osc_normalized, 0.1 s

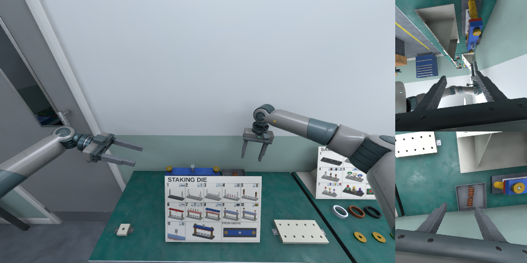R 681 -293 1035, 1 0 -100, 27 96 0, 75. L 573 256 1152, 0 -93 -36, 100 0 -1, 79. Base. Camera 146 1 1552, 84 -1 -55, -1 -100 0

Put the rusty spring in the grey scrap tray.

[-0.052, -0.109, 0.027, 0.000, -0.004, -0.037, -0.24, 0.000, 0.000, 0.000, 0.000, 0.000, 0.000, -0.24, 0.000, 0.000, 0.000]
